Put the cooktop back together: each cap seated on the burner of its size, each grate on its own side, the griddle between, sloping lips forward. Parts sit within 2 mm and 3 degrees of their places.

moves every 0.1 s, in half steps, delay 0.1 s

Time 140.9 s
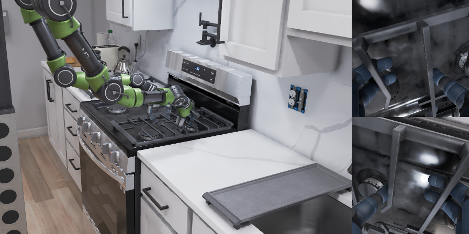C520 R517674700504595532433526430046t500467645i512533645m488527645e434606618 L486674724528595488595475520047t500535645i512468645m488473645e372613697

hold
hold
R495506498t500513497i500490499m500493499 L497504497t500487497i500510499m500506499
R495508498t500499500i500499500m500499500 L497506497t500501500i500501500m500501500
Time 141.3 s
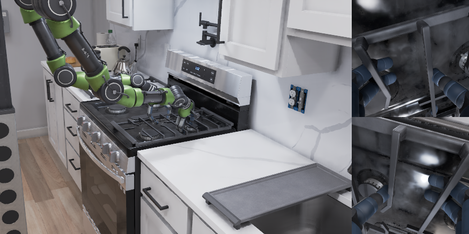C520 R517675700504595532433526430046t500467645i512533645m488526645e435605619 L486674724528595488595474520047t500535645i512468645m488473645e372612697

R495508498t500498500i500501500m500501500 Lt500502500i500499500m500499500
R497510497t500497500i500502500m500503500 L495506498t500502500i500498500m500497500
Rt500497500i500503500m500504500 L497506499t500502500i500497500m500496500
Rt500493500i500508500m500512500 Lt500507500i500492500m500487500
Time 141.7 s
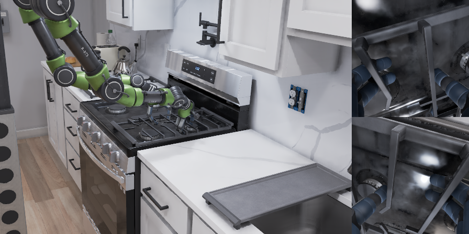C520 R517675700504594533434527430051t500463645i512535646m488528645e436605619 L486675724528595488595474519052t500538645i512466645m488472645e373612698

Rt500486500i500515501m500519501 Lt500516500i500486501m500481501
R494494496t500489500m500517501 L496494500t500511501m500483501
R494474496i500514501 L495472498
R494452496i500513500 L497448499
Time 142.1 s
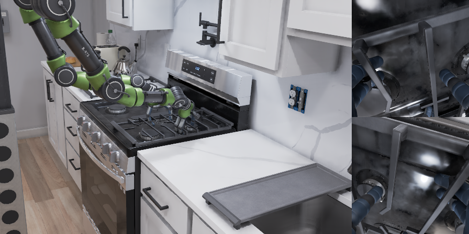C520 R517675700503594533434527430076t500451645i512542646m488546647e436604619 L486675724528595488595475519080t500551645i512453646m488454647e373612698

R496434495i500511500m500502500 L499432498t500499500
R497432497i500502500 L499432498i500499500m500499500
R497450499i500497500 L497450499
Ri500494500 L500468500
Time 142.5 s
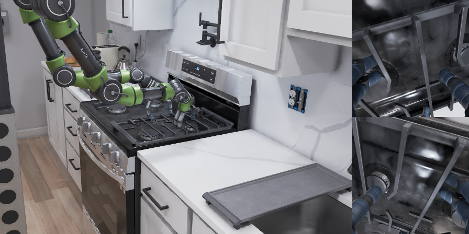C520 R517666699503594533434526430084t500450645i512555647m488549647e434606618 L486666723528595488595475519084t500550646i512447646m488452647e372613697

Ri500493500 Li500505500
Ri500496500 Li500502500
Ri500499500
Li500499500
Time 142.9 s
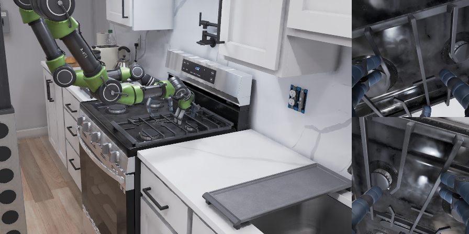C520 R517664699503595532434526430082t500450645i512550646m488549647e434606618 L486664724528595488595475519081t500550646i512452646m488452647e372613697

R497482499t500509500i500499500m500492500 L497482497t500492500i500509500m500508500
R497454499t500513500m500488500 L497456497t500488500i500512500m500512500
R488440490504496499500t500513500m500488500 L488442496501504497500t500488500i500512500m500512500
R467446476509488495500t500512500m500488500 L469446490503512490500t500488500i500512500m500512500
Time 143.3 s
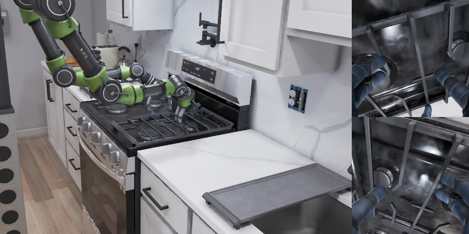C520 R517661700503594533434527430069t500459645i512549646m488541647e434606618 L486660724528595488595474519065t500542646i512460646m488459647e372613697

R438464455517476487500t500503500i500499500m500497500 L443464485503524480500t500496500i500503500m500503500
R411478435526462477500t500506499i500492500m500495499 L422478480504538466500t500493499i500506500m500505500
R393486421532450473500t500503500i500496500m500497500 L406486478505548456500t500497500i500503500m500503500
R384488413537444469500t500504500i500489500m500495500 L400490478505554451500t500495500i500505500m500505500
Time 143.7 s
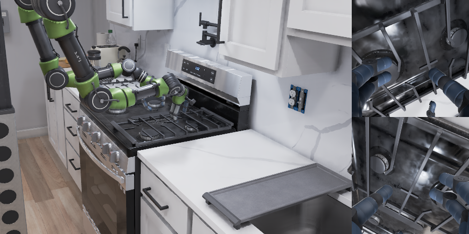C520 R508655693505591541447538424055t500467645i512546646m488533646e425612610 L478655721537592485593464505049t500533645i512467646m488466647e363615695

R384488413541442467500t500503501i500488500m500496500 L400490478504556449500i500502500m500502500
R385490415541442467500i500488500m500496500 L405492480504556449500t500488497i500509498m500509498
R399490425538446471500t500501500m500499500 L415492483505550451500t500499500i500502500m500503500
R415492438533456475500t500510497i500494499m500491498 L429492486503542458500t500494498i500505499m500506499
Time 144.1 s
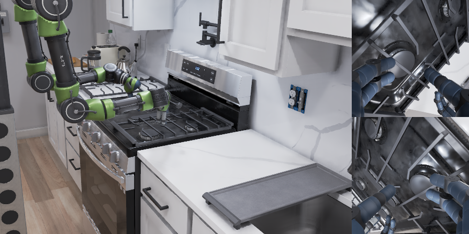C520 R489653679504580560480560423043t500471646i512534647m488529646e407618596 L462653718554580474577441477035t500525644i512473646m488473646e347618690

R440492454523468483500t500500499i500497500m500499500 L449494489501530470500t500505501i500498501m500498501
R464496473515482490500t500503500i500497500m500498500 L472496494500518483500
R482498487507490495500t500495502i500498501m500503501
Rt500497501 Lm500499500
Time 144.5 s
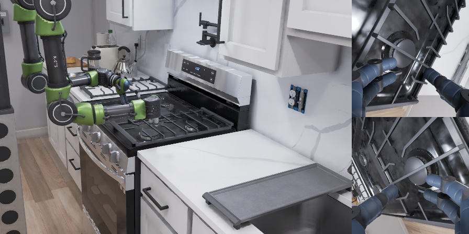C520 R480652673501571570499570429037t500474645i512530646m488526646e398618591 L454652716561571465562430465038t500528645i512473646m488473647e343618687

L497500499
Ri500499500
Rm500501500
hold
hold
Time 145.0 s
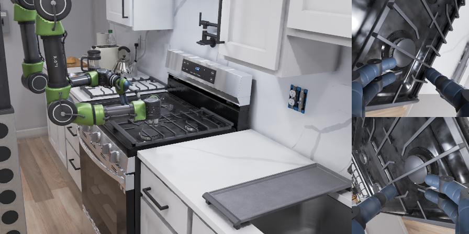C520 R479652672500571571500571429040t500471645i512528647m488528646e398618591 L454652716561571465561429465040t500529645i512472646m488472647e343618687

L497498499
R500498500
hold
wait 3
B500497500
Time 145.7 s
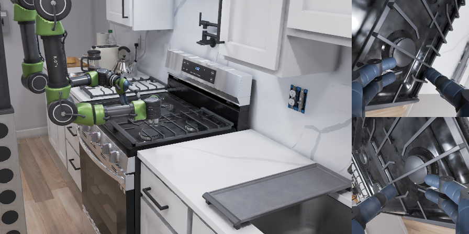C520 R479652673500571571500571429040t500471645i512528647m488528646e399618591 L454652716561571465562429465040t500529645i512472646m488472647e343618687

L497500499 B501492500
B501486500
B502480499
L502498493 B502474499
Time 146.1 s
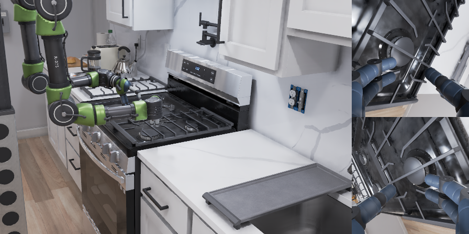C520 R481652670500571571500571429040t500471645i512528647m488528646e400618589 L456653713561571465561429465040t500529645i512472646m488472647e344618684

B503468500
B503463500
B503458499
B503454499
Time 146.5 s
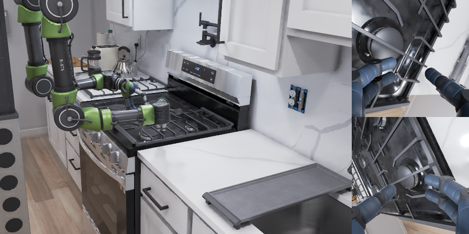C520 R490652658500571571500571429040t500471645i512528647m488528646e408618578 L464653701561571465561429465040t500529645i512472646m488472647e352618674

B504450499
B505445499
B505441499
B505438499
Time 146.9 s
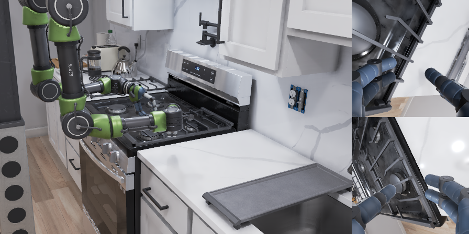C520 R502652639500571571500571429040t500471645i512528647m488528646e419618560 L477652682561571464561429465040t500529645i512472646m488472647e364618656

B505435499
B506433499
B506431499
B506430498
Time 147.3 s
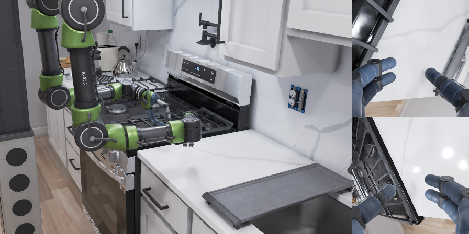C520 R518652615500571571500571429040t500471645i512528647m488528646e435618537 L493652659561571464561429464040t500529645i512472646m488472647e379618634

B506428498
B506428499
B506428499
B505428499
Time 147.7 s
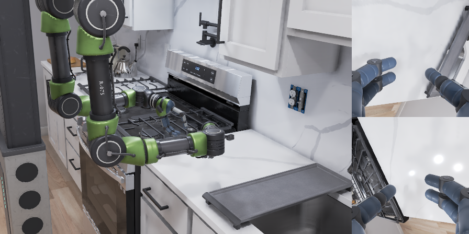C520 R536652589500571571499571429040t500471645i512528647m488528646e452618512 L511653633561571464561429464040t500529645i512472646m488472647e397618609

B505429499
B506431499
B506433499
B505435499
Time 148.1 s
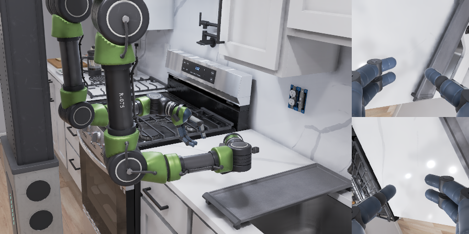C520 R552652564501571571499571429040t500471645i512528647m488528646e468618487 L528652607561571464561429464040t500529645i512472646m488472647e414618583

B505438499
B505441499
B505445499
B504449499
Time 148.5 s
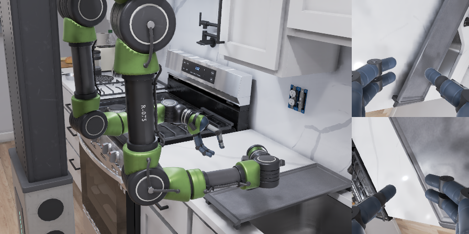C520 R567652542501571571499571429040t500471645i512528647m488528646e483618464 L542652585560571464561430464040t500529645i512472646m488472647e429618561

B504453499
B503458499
B503463499
B502469499
